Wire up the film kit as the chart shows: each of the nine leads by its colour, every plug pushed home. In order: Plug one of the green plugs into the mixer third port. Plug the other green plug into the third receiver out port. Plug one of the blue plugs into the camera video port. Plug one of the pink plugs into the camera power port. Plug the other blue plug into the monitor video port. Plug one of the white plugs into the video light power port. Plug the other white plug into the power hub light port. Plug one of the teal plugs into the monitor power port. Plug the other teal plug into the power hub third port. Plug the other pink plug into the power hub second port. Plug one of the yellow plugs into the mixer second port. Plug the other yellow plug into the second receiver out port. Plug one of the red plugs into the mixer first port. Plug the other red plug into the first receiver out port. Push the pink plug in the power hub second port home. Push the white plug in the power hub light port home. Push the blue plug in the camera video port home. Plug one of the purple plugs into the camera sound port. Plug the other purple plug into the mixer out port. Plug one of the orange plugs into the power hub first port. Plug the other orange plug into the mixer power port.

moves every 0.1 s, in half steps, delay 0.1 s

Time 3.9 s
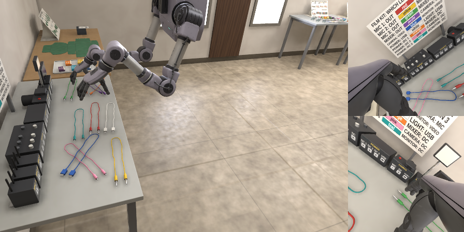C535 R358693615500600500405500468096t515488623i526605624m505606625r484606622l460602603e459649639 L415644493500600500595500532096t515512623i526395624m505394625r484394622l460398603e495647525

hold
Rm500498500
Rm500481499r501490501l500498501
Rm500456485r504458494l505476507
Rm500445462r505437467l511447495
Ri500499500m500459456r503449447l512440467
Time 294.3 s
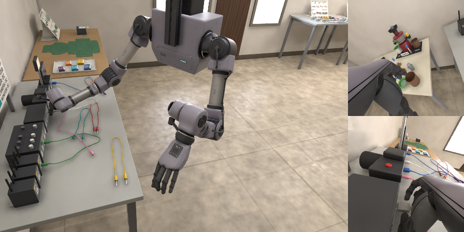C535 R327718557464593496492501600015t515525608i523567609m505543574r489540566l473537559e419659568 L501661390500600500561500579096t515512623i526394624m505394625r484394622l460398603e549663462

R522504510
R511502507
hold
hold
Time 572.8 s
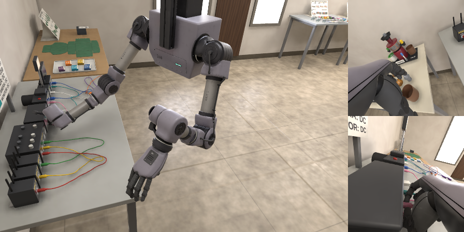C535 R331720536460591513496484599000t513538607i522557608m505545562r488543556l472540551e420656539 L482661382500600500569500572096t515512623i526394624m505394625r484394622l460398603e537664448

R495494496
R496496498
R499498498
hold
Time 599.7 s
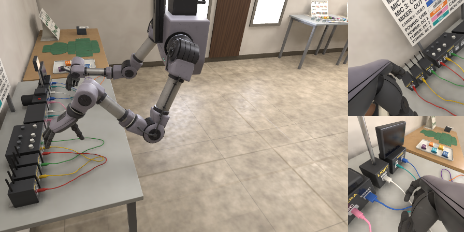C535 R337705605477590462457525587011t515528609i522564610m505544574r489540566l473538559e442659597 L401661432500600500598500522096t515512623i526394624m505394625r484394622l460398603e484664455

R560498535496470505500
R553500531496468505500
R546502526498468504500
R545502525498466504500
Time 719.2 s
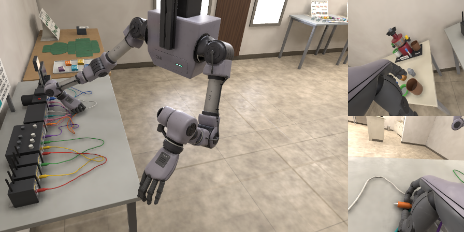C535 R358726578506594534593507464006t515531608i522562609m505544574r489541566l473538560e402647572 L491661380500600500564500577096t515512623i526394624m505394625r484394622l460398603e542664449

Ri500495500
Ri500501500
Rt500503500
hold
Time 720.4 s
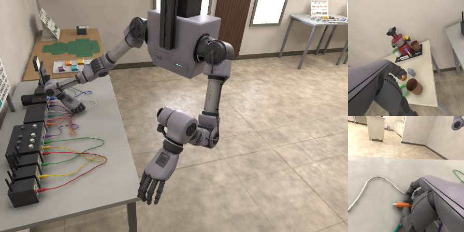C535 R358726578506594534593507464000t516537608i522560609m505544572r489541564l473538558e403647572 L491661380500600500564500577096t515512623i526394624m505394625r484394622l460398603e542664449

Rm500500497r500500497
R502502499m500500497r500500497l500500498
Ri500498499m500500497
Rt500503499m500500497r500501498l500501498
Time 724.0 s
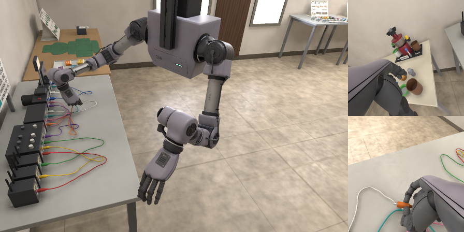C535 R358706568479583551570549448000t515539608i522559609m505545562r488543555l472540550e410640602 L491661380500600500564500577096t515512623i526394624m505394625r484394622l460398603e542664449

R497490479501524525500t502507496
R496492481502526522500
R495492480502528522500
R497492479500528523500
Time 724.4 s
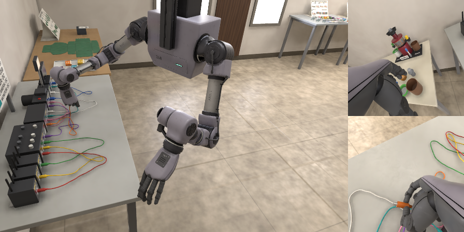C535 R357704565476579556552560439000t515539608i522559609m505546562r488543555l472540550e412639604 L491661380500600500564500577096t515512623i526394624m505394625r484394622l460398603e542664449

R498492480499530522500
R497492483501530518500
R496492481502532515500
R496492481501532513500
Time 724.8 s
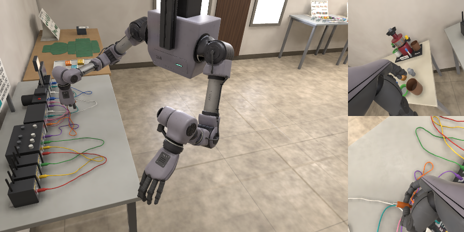C535 R357702561478575562527566430000t515539608i522559609m505546562r488543555l472540550e414641604 L491661380500600500564500577096t515512623i526394624m505394625r484394622l460398603e542664449

R494492482499532514500
R495492484499532514500
R497492483498534513500
R497492483495534512500
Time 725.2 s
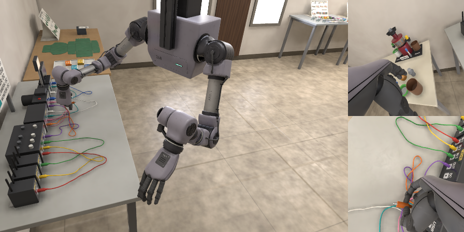C535 R356700557488574567499567426000t515539608i522559609m505546562r488543555l472540550e415646600 L491661380500600500564500577096t515512623i526394624m505394625r484394622l460398603e542664449

R495492484495532512500
R498492485495532512500
R500492484494534513500
R500492484493534511500
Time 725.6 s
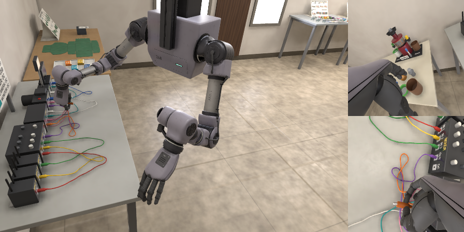C535 R356698553498576565474562426000t515539608i522559609m505546562r488543555l472540550e416647599 L491661380500600500564500577096t515512623i526394624m505394625r484394622l460398603e542664449

R499494487492532510500
R498494485490532511500
R498496485493532511500
R498496485492532510500
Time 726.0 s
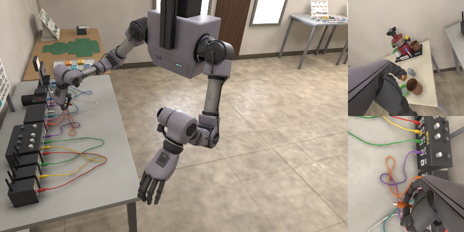C535 R356697550506580560454556431000t515539608i522559609m505546562r488543555l472540550e416648599 L491661380500600500564500577096t515512623i526394624m505394625r484394622l460398603e542664449

R497496483490534511500
R496496486490534511500
R499498487491534508500
R499498487491534508500
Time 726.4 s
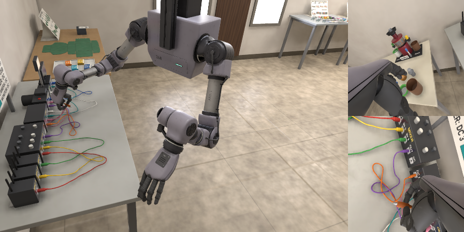C535 R356697546516585550432547444000t515539608i522559609m505546562r488543555l472540550e417650597 L491661380500600500564500577096t515512623i526394624m505394625r484394622l460398603e542664449

R498498485491534508500
R498500485491534508500
R498502485491534508500
R499502487491532508500
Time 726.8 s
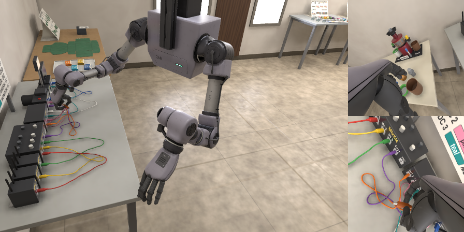C535 R356697542523589539417539460000t515539608i522559609m505546562r488543555l472540550e419652595 L491661380500600500564500577096t515512623i526394624m505394625r484394622l460398603e542664449

R499502487491532508500
R500502484489534509500
R500504484489534509500
R501506486488532507500
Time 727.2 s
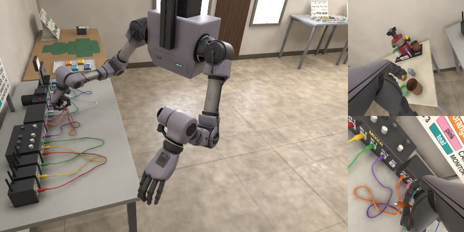C535 R356697539525593525407531480000t515539608i522559609m505546562r488543555l472540550e421655592 L491661380500600500564500577096t515512623i526394624m505394625r484394622l460398603e542664449

R500506488488532507500
R500506488488534507500
R501508486488532507500
R501506486488532507500
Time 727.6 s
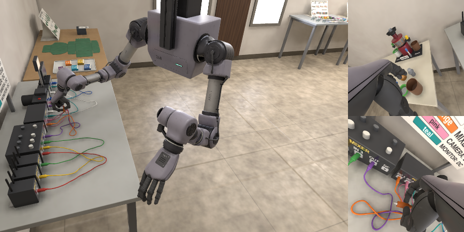C535 R356699535525596510403525501000t515539608i522559609m505546562r488543555l472540550e424657590 L491661380500600500564500577096t515512623i526394624m505394625r484394622l460398603e542664449

R501506486487532505500
R501504486487534505500
R503504485488534507500
R503504485486532508500
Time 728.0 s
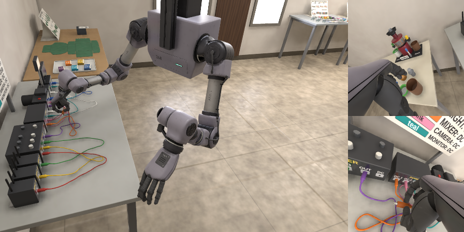C535 R356700532521598495405522523000t515539608i522559609m505546562r488543555l472540550e427660587 L491661380500600500564500577096t515512623i526394624m505394625r484394622l460398603e542664449

R501504486485532506500
R500502488487532505500
R502504487489532504500
R504506486489534504500
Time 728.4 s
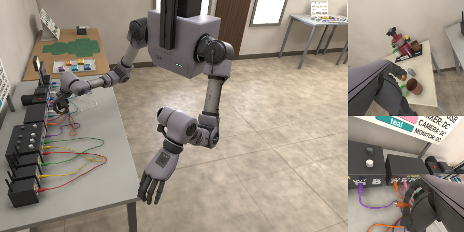C535 R356701528514597481412521543000t515539608i522559609m505546562r488543555l472540550e430663584 L491661380500600500564500577096t515512623i526394624m505394625r484394622l460398603e542664449

R504506486489534504500
R502506487490534503500
R501506486490534503500
R502506483490536503500
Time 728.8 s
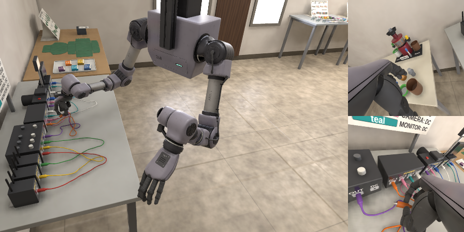C535 R356702525505595471426523563000t515539608i522559609m505546562r488543555l472540550e433665579 L491661380500600500564500577096t515512623i526394624m505394625r484394622l460398603e542664449

R502508483492536502500
R501508486494536501500
R501506486494534501500
R501506486496534500500
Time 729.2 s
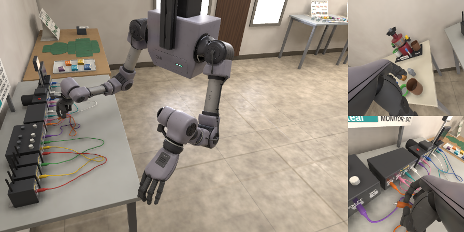C535 R356704521495594465445526579000t515539608i522559609m505546562r488543555l472540550e435668571 L491661380500600500564500577096t515512623i526394624m505394625r484394622l460398603e542664449

R500506484496536500500
R500508484496536500500
R500508484496534500500
R502508483497536499500
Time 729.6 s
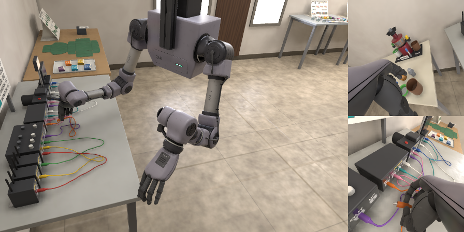C535 R356705518485592464467529590000t515539608i522559609m505546562r488543555l472540550e435669562 L491661380500600500564500577096t515512623i526394624m505394625r484394622l460398603e542664449

R501508481497536499500
R500506484497532499500
R500504488500528500500
R502502492500520500500
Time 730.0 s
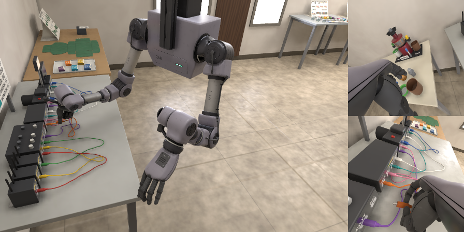C535 R356706515477592468490531595000t515539608i522559609m505546562r488543555l472540550e434668554 L491661380500600500564500577096t515512623i526394624m505394625r484394622l460398603e542664449

R501502490500514500500
hold
R499500498500502500500
hold
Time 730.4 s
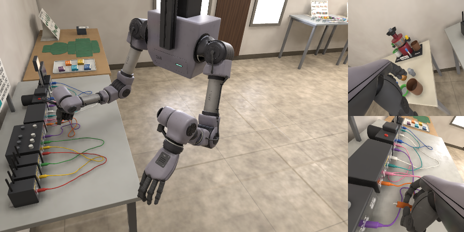C535 R356707513475592469497531595000t515539608i522559609m505546562r488543555l472540550e434668551 L491661380500600500564500577096t515512623i526394624m505394625r484394622l460398603e542664449

hold
R498504501
R497510502501498497500
R494518501
R490524499502496496500
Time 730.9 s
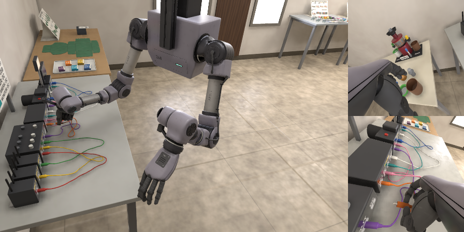C535 R356708514476592469496531595000t515539608i522559609m505546562r488543555l472540550e434668551 L491661380500600500564500577096t515512623i526394624m505394625r484394622l460398603e542664449

R489528497501496495500
R486528496
R484524496
R484520496
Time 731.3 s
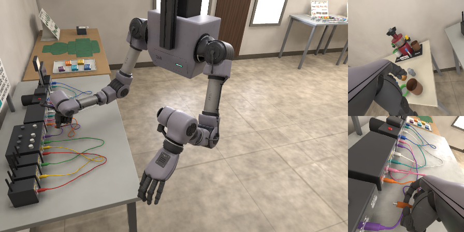C535 R353714513479593470495530595000t515539608i522559609m505546562r488543555l472540550e431666549 L491661380500600500564500577096t515512623i526394624m505394625r484394622l460398603e542664449

R488516495
R492510498
R497506499
hold
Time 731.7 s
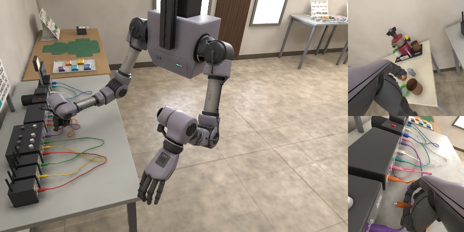C535 R351717512479593470495530595000t515539608i522559609m505546562r488543555l472540550e430666548 L491661380500600500564500577096t515512623i526394624m505394625r484394622l460398603e542664449

hold
R494500497
R488502495
R485502495
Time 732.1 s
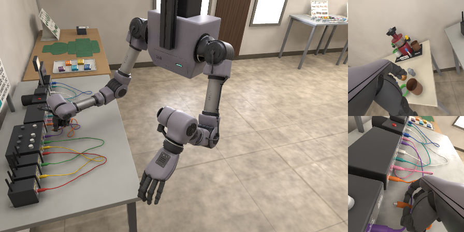C535 R349718512479593470495530595000t515539608i522559609m505546562r488543555l472540550e429665547 L491661380500600500564500577096t515512623i526394624m505394625r484394622l460398603e542664449

R488500495
R488500495
R488502495
R488504495
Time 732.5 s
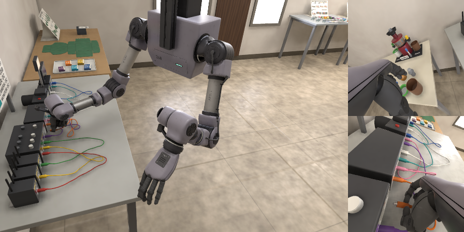C535 R347718511479593470495530595000t515539608i522559609m505546562r488543555l472540550e427664545 L491661380500600500564500577096t515512623i526394624m505394625r484394622l460398603e542664449

R488502495
R494500497502500499500
R497500499
hold
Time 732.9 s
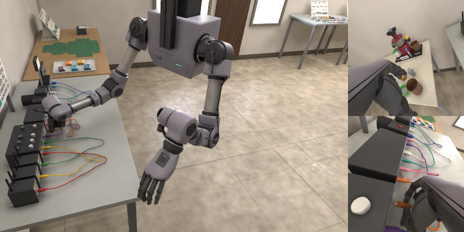C535 R345718510480593470495529596000t515539608i522559609m505546562r488543555l472540550e425663543 L491661380500600500564500577096t515512623i526394624m505394625r484394622l460398603e542664449

hold
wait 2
R499498498
hold
hold
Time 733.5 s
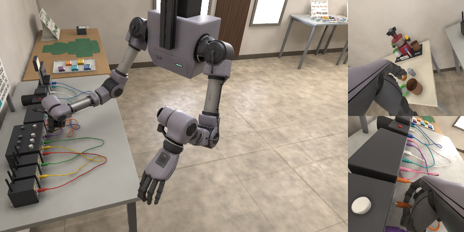C535 R345718510480593470495529596000t515539608i522559609m505546562r488543555l472540550e425663543 L491661380500600500564500577096t515512623i526394624m505394625r484394622l460398603e542664449

hold
R497500499
hold
R496500498
hold
